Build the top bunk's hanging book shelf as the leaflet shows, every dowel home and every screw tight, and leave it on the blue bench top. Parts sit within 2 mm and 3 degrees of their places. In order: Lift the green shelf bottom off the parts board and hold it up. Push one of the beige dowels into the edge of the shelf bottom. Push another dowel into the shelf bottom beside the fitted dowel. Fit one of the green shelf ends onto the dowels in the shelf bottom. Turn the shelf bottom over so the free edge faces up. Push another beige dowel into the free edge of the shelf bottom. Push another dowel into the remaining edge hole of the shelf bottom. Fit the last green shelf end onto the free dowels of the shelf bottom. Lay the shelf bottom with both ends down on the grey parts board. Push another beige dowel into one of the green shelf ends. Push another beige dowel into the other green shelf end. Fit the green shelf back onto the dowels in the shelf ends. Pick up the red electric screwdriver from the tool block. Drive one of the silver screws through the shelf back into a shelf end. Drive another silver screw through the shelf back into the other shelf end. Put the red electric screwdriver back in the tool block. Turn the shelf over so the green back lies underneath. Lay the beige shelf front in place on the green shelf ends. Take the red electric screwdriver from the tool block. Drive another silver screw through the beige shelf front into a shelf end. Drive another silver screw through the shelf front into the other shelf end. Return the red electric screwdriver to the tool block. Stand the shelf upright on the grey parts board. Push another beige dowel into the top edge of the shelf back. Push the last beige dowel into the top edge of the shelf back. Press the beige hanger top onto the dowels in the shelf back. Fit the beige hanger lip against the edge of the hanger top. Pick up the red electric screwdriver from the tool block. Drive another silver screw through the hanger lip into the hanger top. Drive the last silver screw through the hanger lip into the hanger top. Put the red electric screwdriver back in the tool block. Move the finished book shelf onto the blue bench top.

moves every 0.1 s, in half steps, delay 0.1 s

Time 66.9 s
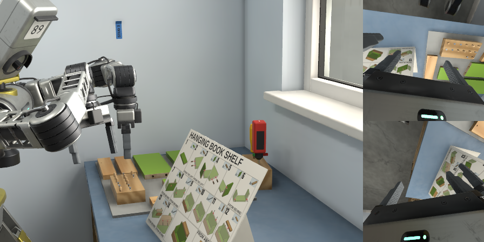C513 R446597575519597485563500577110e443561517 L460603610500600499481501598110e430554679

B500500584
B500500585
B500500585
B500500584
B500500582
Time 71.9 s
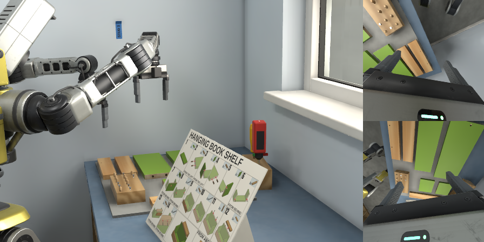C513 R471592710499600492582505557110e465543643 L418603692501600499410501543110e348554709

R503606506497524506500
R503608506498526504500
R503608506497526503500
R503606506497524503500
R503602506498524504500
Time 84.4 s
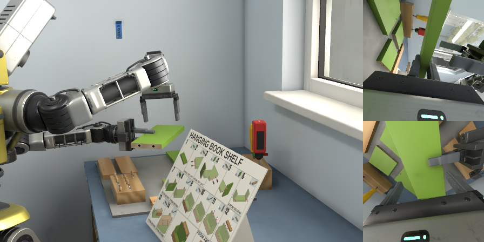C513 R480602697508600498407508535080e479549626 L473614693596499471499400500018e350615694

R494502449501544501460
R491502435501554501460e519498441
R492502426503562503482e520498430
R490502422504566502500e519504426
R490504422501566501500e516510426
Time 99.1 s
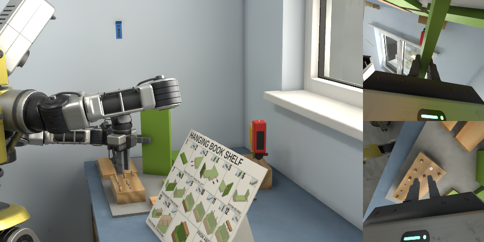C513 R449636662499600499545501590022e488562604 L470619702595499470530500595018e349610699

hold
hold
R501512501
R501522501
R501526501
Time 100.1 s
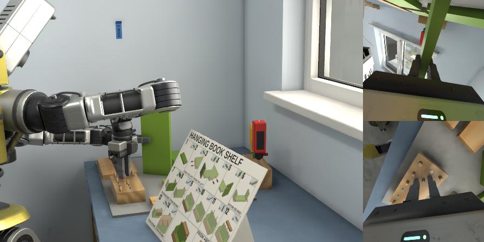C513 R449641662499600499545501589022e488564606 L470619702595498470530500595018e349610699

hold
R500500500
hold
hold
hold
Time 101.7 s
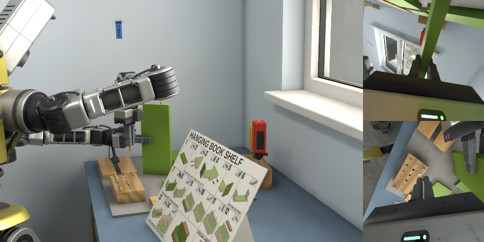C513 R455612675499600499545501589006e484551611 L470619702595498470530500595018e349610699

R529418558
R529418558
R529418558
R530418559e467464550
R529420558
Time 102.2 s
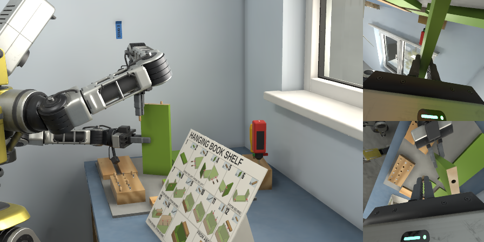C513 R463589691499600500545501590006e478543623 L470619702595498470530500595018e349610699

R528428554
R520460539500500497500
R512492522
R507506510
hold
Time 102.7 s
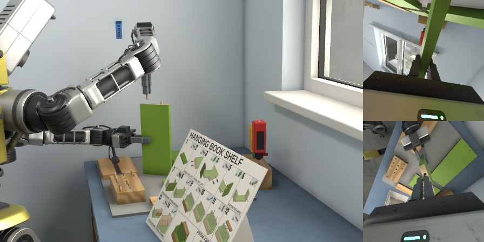C513 R468578701500600500545500590006e472539631 L470619702595498470530500595018e349610699

hold
hold
hold
hold
hold
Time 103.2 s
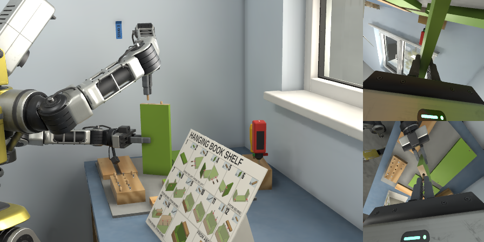C513 R468578701500600500545500590006e472539631 L470620702595498470530500595018e349610699

R501510499
R501518499501500501500
R503520500
R501514501
R500514500
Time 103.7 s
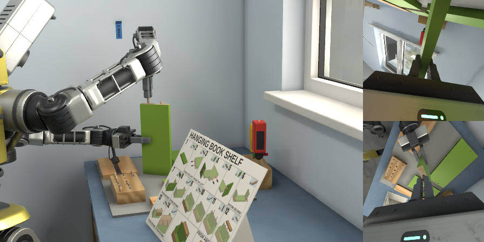C513 R469581701500600500544500590006e473541631 L470620702595498470530500595018e349610699

R500516500
R500520500
R500524500
R503522500
R503516500497498500514
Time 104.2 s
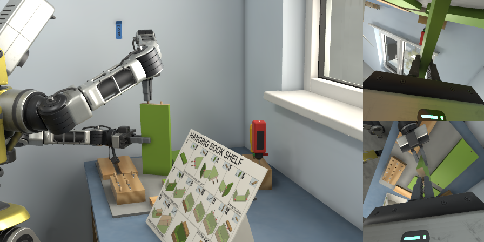C513 R468584701499600501544499590006e474542630 L470620702595498470530500595018e349610698

R504514499497500500508
hold
hold
hold
hold
R501498501
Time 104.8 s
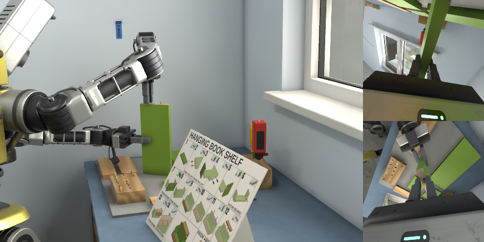C513 R469585701499600500544500590014e474543630 L470620702595499470530500595018e349610699

R501488501
R500476500
R500472500
R500474500
R500486500
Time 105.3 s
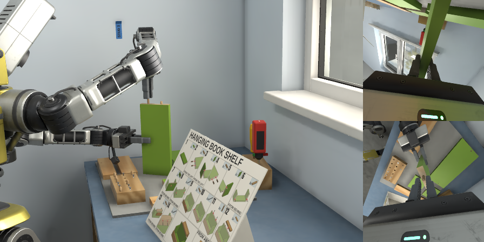C513 R469580701499600500544500590014e473541631 L470620702595498470530500595018e349610699

R500496500
hold
R500500500500500500486
hold
hold
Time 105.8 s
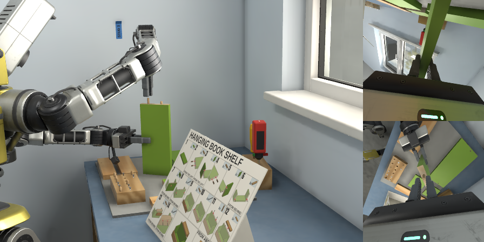C513 R469579701500600500544500590000e473541631 L470620702595498470530500595018e349610699

hold
hold
hold
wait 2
R503506500
R503518500
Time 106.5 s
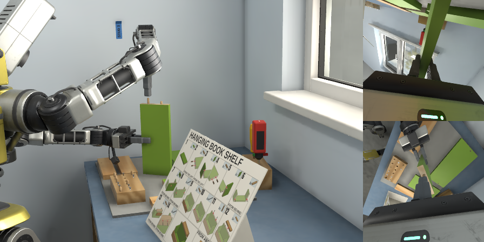C513 R469580701499600500544500590000e473541631 L470620702595498470530500595018e349610699

R501526499
R501528499
R501538499
R504548499e507510496
R504552499
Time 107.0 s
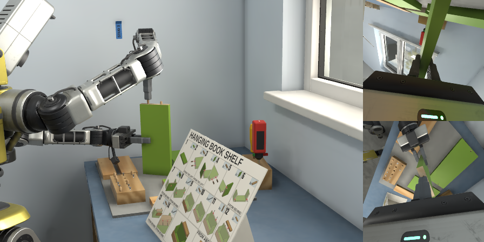C513 R469583701500600502544498590000e474542629 L470620702595499470530500595018e350610698

R506560497
R507562499
hold
R506550500
R506538500
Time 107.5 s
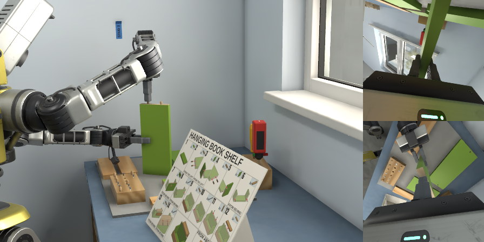C513 R468584701500600503544497590000e475542629 L470620701595499470530500595018e350610698

R504526502
R503514503
R501510501
R501510501
hold
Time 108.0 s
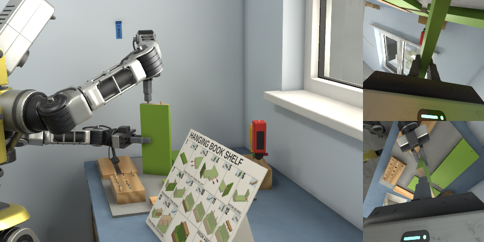C513 R469584701500600501544499590000e474542630 L470620702595499470530500595018e349610699

hold
hold
R510484496499498499500
R523466490500494497540
R552472474502484493540
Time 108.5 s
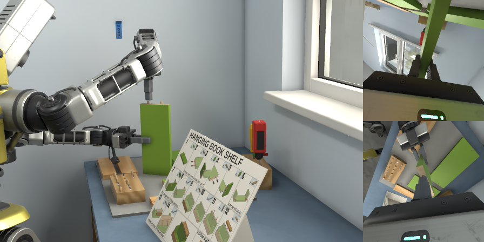C513 R471580700501600500543499590013e474541629 L470620702595498470530500595018e349610699

R584496455503476489540
R601510448503474489520
R604512448503472489500
R603510449503472486500e524514443
R603510449503472486500e519514444
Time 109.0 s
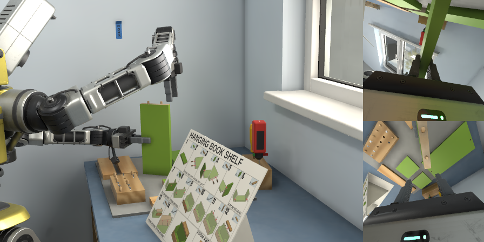C513 R496581687511599505519493598060e481545615 L470620702595498470530500595018e349610699

R601510450505472487500e518518448
R601516450502472487500
R597530452502470485500
R587550455502468485500
R565576467501468483500
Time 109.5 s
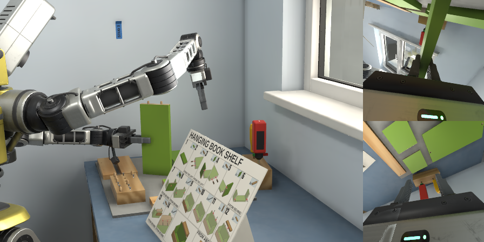C513 R522588674521597512490489599060e486552602 L470620702595499470530500595018e349610699

R545596481499470482500
R529606490498472483500
R519608494499474484500
R514610495499474484500e504530475
R514610495499474484500
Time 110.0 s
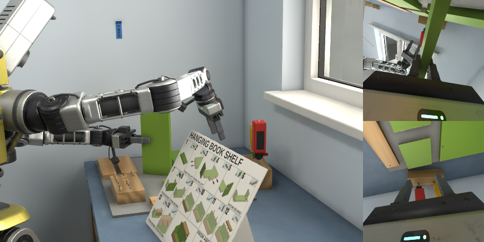C513 R530616670532593518463494593060e488563593 L470620702595499470530500595018e349610699

R514608495499474484500
R514602495499478487500
R509582498500486492500
R503560500499494496500
R500532500
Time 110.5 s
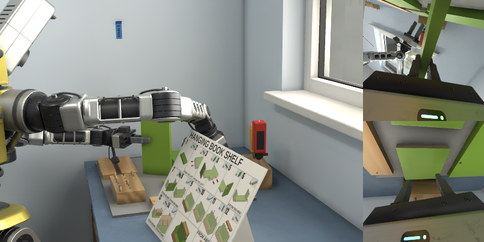C513 R533640669537590523448500586060e488569593 L470620702595499470530500595018e349610699

R500510500500498500500
R500500500
hold
hold
hold
hold
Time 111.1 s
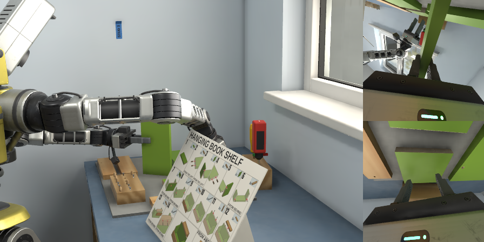C513 R533641670537590523448500585060e488569593 L470620702595498470530500595018e349610699

R499514501
R497526503
R497530503
R499524501
R500520500
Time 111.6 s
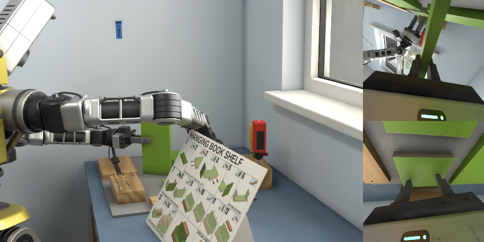C513 R532646670537590523448500585060e489570595 L470620702595498470530500595018e349610699

R500516500
R500518500
R499518499
R495518491
R489518485
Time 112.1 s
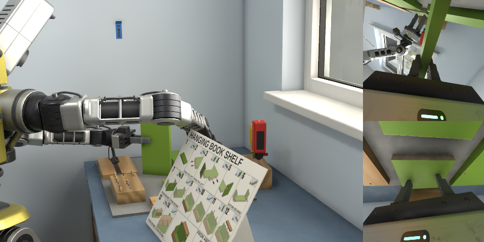C513 R532647670538589523448500585060e489571594 L470620702595498470530500595018e349610698

R484518480
R485518478
R491518481
R496514487498502504500
R500498492
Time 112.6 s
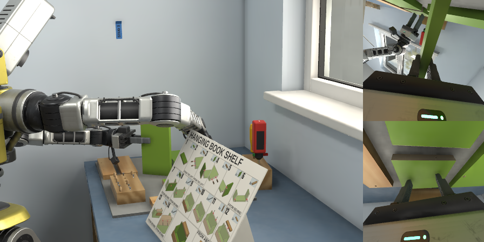C513 R530647668538589524447500585060e488571591 L470620702595498470530500595018e349610699

R502478496
R501458504503508506500
R498454507507518507540
R498470507511534515540
R497488508515544519532
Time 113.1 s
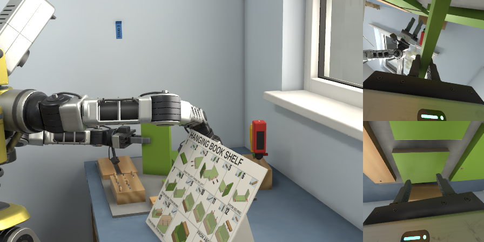C513 R530639668536590523456495590094e488569590 L470620702595499470530500595018e349610698

R495494513517552522500
R495496513519556523500
R497496514517556525500
R495498513517556525500
R495496515516558523500
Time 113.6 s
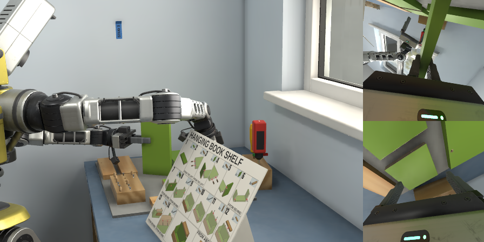C513 R529637671527594522508475597110e488569594 L470620702595499470530500595018e349610699

R495496513515558525500
R495494513512558525500
R495496513512558525500
R495496513510560523500
R495496513509560524500e499494523
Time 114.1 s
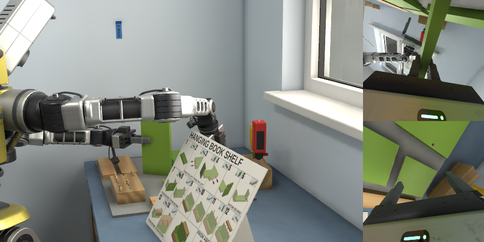C513 R528636674517596522562472573110e489570599 L470620702595498470530500595018e349610699

R495494513508558523500e499490523
R495494513506554521500
R497498511506548519500
R498502510505538514500
R498518504502524509500
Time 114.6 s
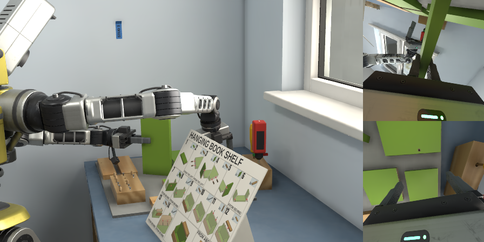C513 R526635678509597522594485531110e488569603 L470620702595498470530500595018e349610699

R499532501501510504500
R500526500
hold
R500500503500500500500
hold
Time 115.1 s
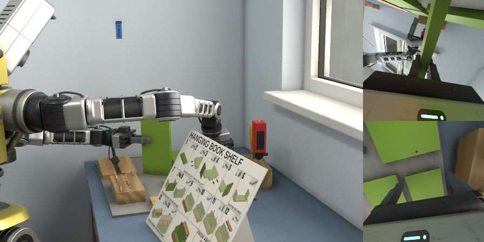C513 R526640678507597522596487524110e488570605 L470620702595499470530500595018e349610699

R500500500
hold
hold
hold
R499516499
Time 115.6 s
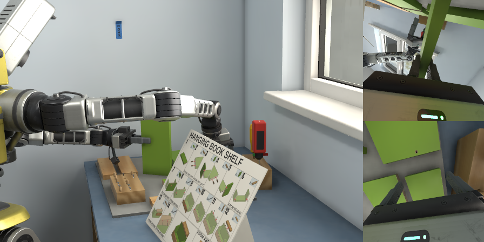C513 R526640678507597522596488524110e488570605 L470620702595499470530500595018e349610699

R496532498
R496538498
R497530500
R503522500
R506512500
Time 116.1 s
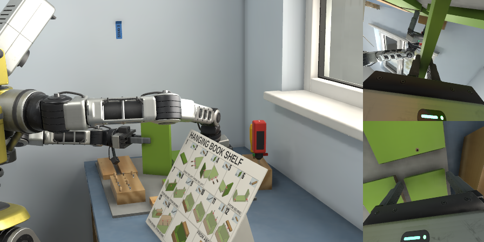C513 R525647678507597521596488524110e488573606 L470620702595498470530500595018e349610699

R508506500
R507502502
R506502503498500507500
R504506502497500511500
R503508500497500514500
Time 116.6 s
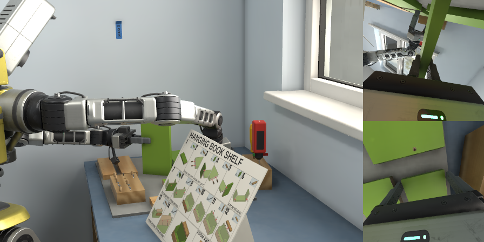C513 R527648678504598521597491524110e488574609 L470620702595498470530500595018e349610699

R500508500495500513500
R500510500491500508500
R497516500487500504500
R500514500483500499500
R500514500480500496500
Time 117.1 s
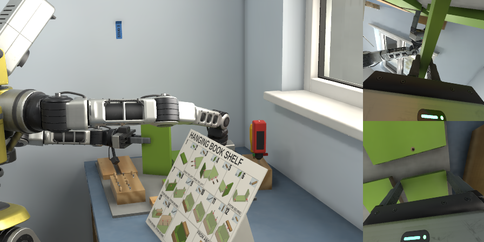C513 R527651678497599513597500524110e486577618 L470620702595499470530500595018e349610699

R500512500482500495500
R500514500485500495500
R501510499490500498500
R501504499496500498490
R501504499500500500490
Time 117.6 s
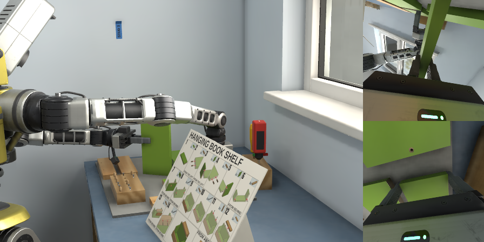C513 R527652678500600500597500524110e483578624 L470620702595499470530500595018e349610699

R500504500500500500490
hold
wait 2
R500500500
R500478500
R500450500500498500500
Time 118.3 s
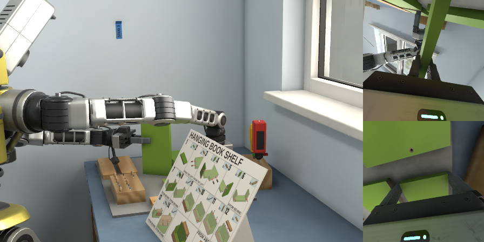C513 R527652678500600500597500524109e484577624 L470620702595499470530500595018e349610699

R500424500500490500500
R497414500500480500500
R496412501500466500500
R494414503500452500500
R493408504499440501500
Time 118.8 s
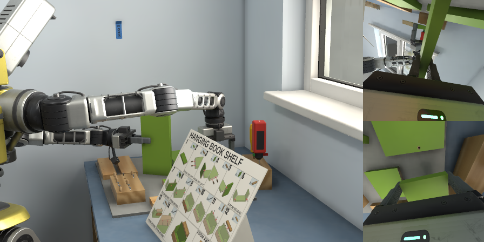C513 R526631678500600501590499543109e485567619 L470620702595499470530500595018e349610699

R490400504499434501500e493454501
R490396504500430500500
R490394504499428499500
R490394504499428499500
R488398505500428500500
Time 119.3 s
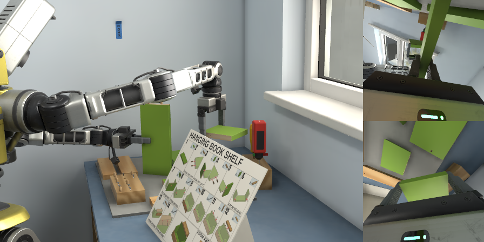C513 R524604679500600500547500588109e483555620 L470620702595498470530500595018e349610699

R481406509499428501500
R470418514497428500500
R450438522499428499500
R432456527500430500500
R419472533500430500500
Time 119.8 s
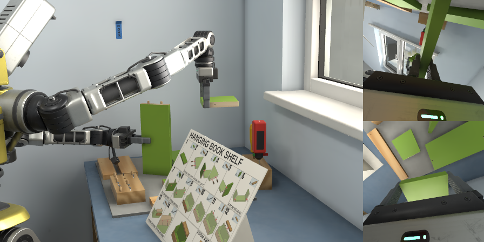C513 R515583683500600500481500598109e479547624 L470620702595499470530500595018e349610699

R409482540500428500500
R405486541500428500500
R404486540500430500500e487484515
R408486539500434500500e484484521
R414488536500438500500e483488526
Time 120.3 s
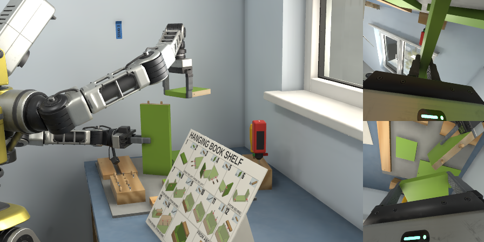C513 R490578694501600500424501565109e476544627 L470620702595498470530500595018e349610699

R429492530500448503500e485492525
R447496522500460503500
R467512514500476500500
R484528506501488499500
R497522503
